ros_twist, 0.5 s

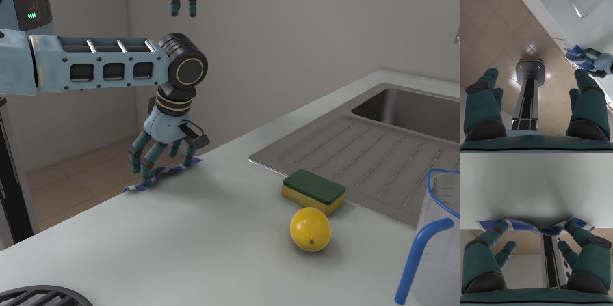R 424 -322 19, -20 21 -96, -71 -71 0, 85, tips 19 -50 131, 19 51 130, -19 44 131, -19 -44 132. L 467 -86 284, 0 0 -100, 0 -100 0, 112, tips 19 66 131, 19 -66 131, -19 -66 131, -19 66 131. Camera 490 -929 359, 10 88 -46, 100 -9 4

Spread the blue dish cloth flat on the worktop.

right_twist: {linear: {x: 0.042, y: -0.081, z: -0.002}, angular: {x: -0.06, y: -0.06, z: 0.00}}
right_gripper: {position: 0.108}
right_thumb: {thumb_x: 0.000, thumb_y: -0.030, thumb_z: -0.001}
right_index: {index_x: 0.000, index_y: 0.032, index_z: -0.001}
right_middle: {middle_x: 0.000, middle_y: 0.040, middle_z: -0.001}
right_ring: {ring_x: 0.000, ring_y: -0.040, ring_z: -0.001}
left_twist: {linear: {x: -0.001, y: 0.001, z: 0.000}, angular: {x: 0.00, y: 0.00, z: 0.00}}
left_gripper: {position: 0.112}
left_thumb: {thumb_x: 0.000, thumb_y: 0.000, thumb_z: 0.000}
left_index: {index_x: 0.000, index_y: 0.000, index_z: 0.000}
left_middle: {middle_x: 0.000, middle_y: 0.000, middle_z: 0.000}
left_ring: {ring_x: 0.000, ring_y: 0.000, ring_z: 0.000}
